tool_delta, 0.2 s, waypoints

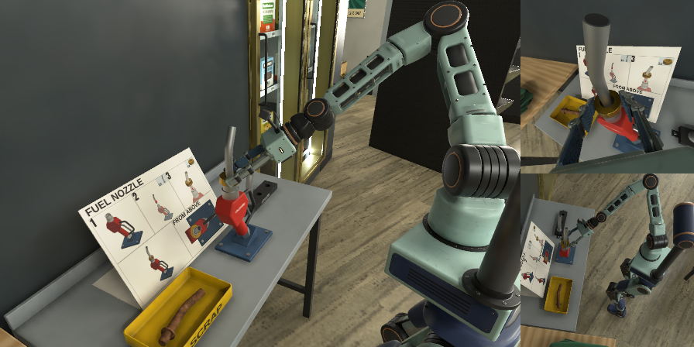R -76 435 808, -81 57 -9, -12 -1 99, 53. Camera 720, 0 47 88, 100 0 0

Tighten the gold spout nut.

R500495502471499521486
